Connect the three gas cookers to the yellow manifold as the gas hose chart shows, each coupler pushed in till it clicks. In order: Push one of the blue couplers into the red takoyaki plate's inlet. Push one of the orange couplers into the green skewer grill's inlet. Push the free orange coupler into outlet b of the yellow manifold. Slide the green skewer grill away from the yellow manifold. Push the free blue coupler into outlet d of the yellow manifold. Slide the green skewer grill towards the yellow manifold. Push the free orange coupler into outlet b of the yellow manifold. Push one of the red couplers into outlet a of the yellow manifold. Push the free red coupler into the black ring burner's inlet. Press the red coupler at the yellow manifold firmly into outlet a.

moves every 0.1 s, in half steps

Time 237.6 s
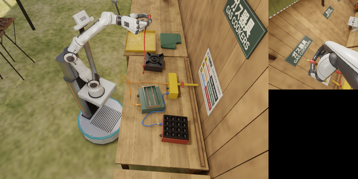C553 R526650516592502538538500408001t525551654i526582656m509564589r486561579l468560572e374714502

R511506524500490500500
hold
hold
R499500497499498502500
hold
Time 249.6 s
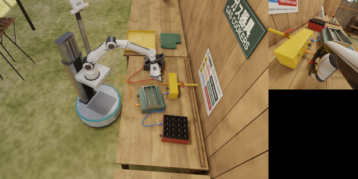C553 R566836540538592496493499400001t524551655i527581657m509564589r486561579l468560572e444741570

Rr500500499
R498496499
R498494499
hold
hold
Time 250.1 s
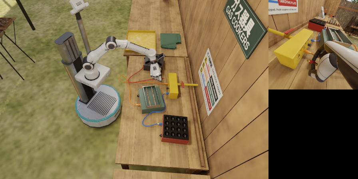C553 R566836540538592496493499400001t525550655i527581657m509564588r486561579l468560572e444740570

hold
R518504499501500503500
R539510500501500507500
R544510499503502508500t500510496i501490495m500500501r499500500
R536504498t500512495i501488494
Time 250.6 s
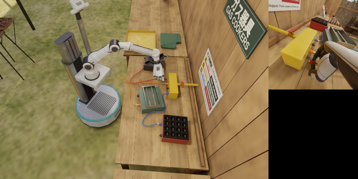C553 R574838540534594497492500400001t524550655i526581657m509564589r485561579l468560572e451749570

R517498496500500500500t501514494i502486492
Rt502516493i503484491
R498496499t502515493i503485491
Rt501510496i502489494m500500499r500501499
Rt501508497i502491495
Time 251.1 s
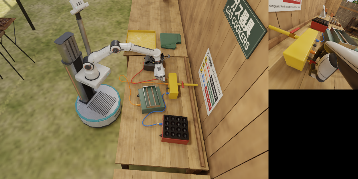C553 R575838540534594497492500400001t524550655i526581657m509564589r485562579l468560572e453752570

R501498498
R505498498r500500501
R507498499
R507498499
hold
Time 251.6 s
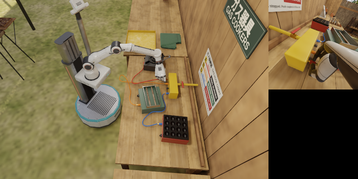C553 R577838539534594497492500400002t523550655i526581657m509564588r486562579l468560572e454754570

Rt500508497m500500501
Rt500510496i502489494
Rt500512495i502487493
Rt501514494i503485492
Rt501513494i503486492r500500499
Rt501514493i503484490
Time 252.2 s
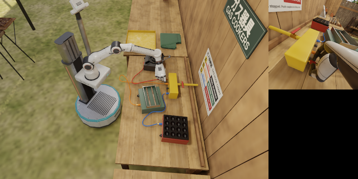C553 R577838539534594497492500400001t523551655i526582657m509564589r486562579l468560572e454754570

R502496501t502516492i503483489
R504498500t501515493i503483490
R504498500499502497500t502516492
R504498502500506496500t502518491i503481488
R506496501500500500500i504481488
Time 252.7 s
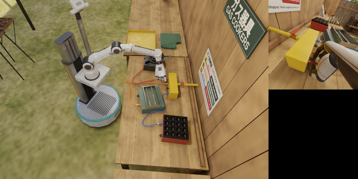C553 R578838539535594496490500401000t522551654i534582658m509564589r486561579l468560572e455755570

R507496499499492506500
R506496502500494504500t504517492i493484490
R504498502501502498500i496483489
Rt508516492i499481488
hold
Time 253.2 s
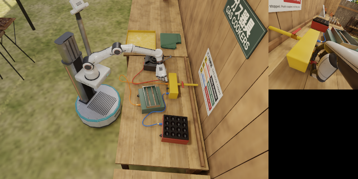C553 R579838539534594497491500400000t520552654i530582657m509564589r486561579l468560572e456757570

hold
hold
hold
R497500501
R495502502t505513494i500485491
Rt502504498i500495497
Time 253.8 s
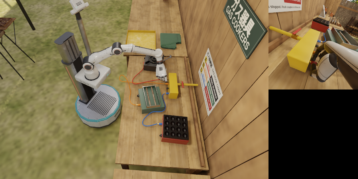C553 R580838539534594497491500400001t520551655i528582657m509564589r486561579l468560572e456757570

Rt499500500i501500500
Rt499499500i501501500
Rt499498500i500502500
Rt499497500i500503500
Rt501494500i500506500m500499502r500499502l500499502
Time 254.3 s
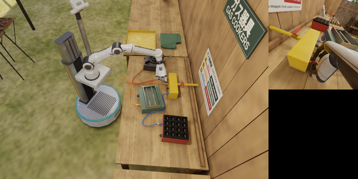C553 R579838540534594497491500400005t520549655i528585657m509564589r486561579l468560572e456757570

R498498499501500498500t503494500i499506500m500499508l502496504
Rt503497500i497504500m500499508r500497508l501498506
Rt503500500i498502500m499500509r500498505l502497505
R497498497501500503500i498501500m499499508r500498509l501499507
R497500497500498511500i498501500m500499507r500499507
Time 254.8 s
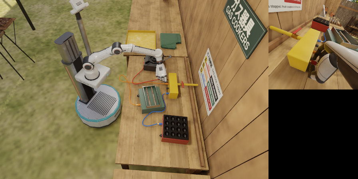C553 R579838540534594497491500400011t524544655i526589656m509563600r486558586l470556578e456757570

R498502495501496518500i498501500m500500503r500499506l500501504
R497502497501496513500i498501500m500500502l500500502
Rl500500502
hold
hold
Rt500505500i500497501
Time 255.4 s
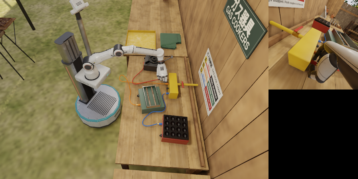C553 R579839539525597497494499400009t524544655i525588656m509562605r486557593l469556584e459763570

Ri500496501
Ri500496500
Rt500498500i501495500
Rt500498500i500499500
R498498499t501505497i501494497m500500498r500500498l501500499
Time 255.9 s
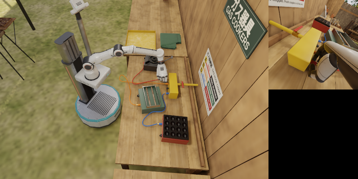C553 R579839539525597498493499400005t524547655i526583657m509562605r486557593l469556585e459763570

Rt502514494i502489493m500499495r500500496l501501496
Rt502518492i503484491r500500496
Rt502516493m500500495r500500496l501501496
Rt502516493i503484492m500500495r500500496l501501497
Rr500501496l501501497
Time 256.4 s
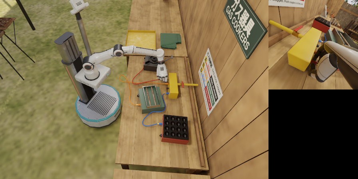C553 R579839539525597498493499400000t524550653i526582655m509561598r486557588l470557579e459763570

Rm500500496r500501496l500501497
Rm500500496r500501496l500501497
hold
Rm500501496r499501497l500501497
R500496500500502500500
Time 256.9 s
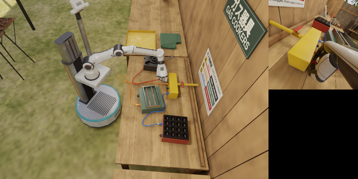C553 R579839539525597498493499400000t524550654i526582656m509561593r486558583l470558575e459763570

R503496499501504498500m500502498r499502498l500501498
R507496499501506498500
R509498500499506497500
R512498498499506497500m500501499r500502499l500500499
R512498498501506498500
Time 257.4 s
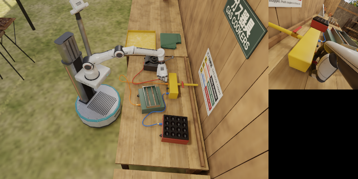C553 R580839539527596496488500401001t521551653i526582656m509564590r486560580l469560573e461768570

R512500498500506500500
R512500498498504504500
R508500497500502504500
hold
hold
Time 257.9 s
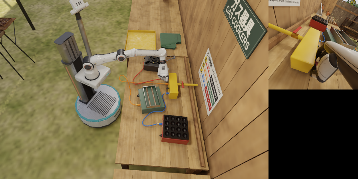C553 R582839539525597496484500401001t520551653i526582656m509564589r486561580l468560572e464778571

hold
R494500498499494502500
R488500497499490502500
R481500498500490500500
R478498499500492500500
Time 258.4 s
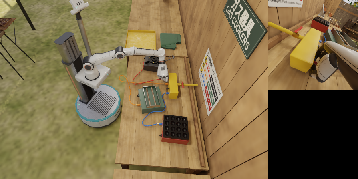C553 R581839539525597497490499401001t523550653i526582656m509564589r486561580l468560572e461768570

R480498500
Rt500517492
hold
hold
R498500499t499513494i502488494
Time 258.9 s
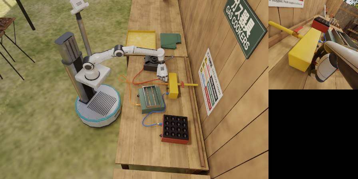C553 R580839539525597497492499400002t525550654i526581656m509564589r486561580l468560572e459764570

R503500499t500504498i501496498
Rt501499500i500501500
Rt501499500
Rt501498500i500501500
Rt501498500i500502500
Rt500494501i499506500m500499503r500499502l500499502
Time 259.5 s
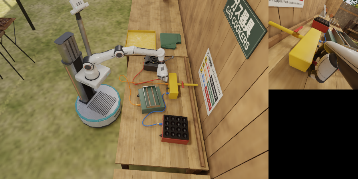C553 R580839539525597497491499400006t525547654i526584656m509564589r486561580l468560572e460766570

R498498499t500493500i499508500m500499508r500500505
Rt500496500m500499508r500499506l501498505
Rt500499500i499506501m500500509r500499504l502497508
Ri499505502m500499508r500496506
R495494496t499501500i499505502m500500503r500497507l500500504
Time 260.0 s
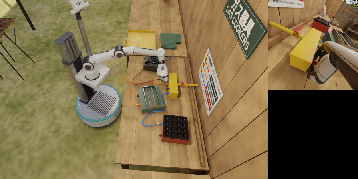C553 R580839540525597497491499400013t525541654i525590655m509562601r486559587l470556581e460767571

R493474497i499505502m500500503r500498505l500500503
R488448497m500500503r500500503
R478424501503494499500i500501500m500500503r500500502
R467418505503488499500i500497499l501500501
R457430509501482498500t500502500
